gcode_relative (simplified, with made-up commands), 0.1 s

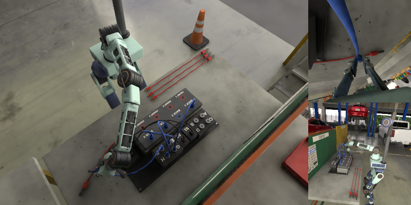R 522 -468 63, -33 -43 -84, 63 -76 14, 20. Base. Camera 881 -370 1161, -39 31 -87, 63 78 -1

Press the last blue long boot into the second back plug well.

G91 G1 X-3.2 Y3.5 Z15.3 A1.3 B-1.0 C-0.7 S10.3
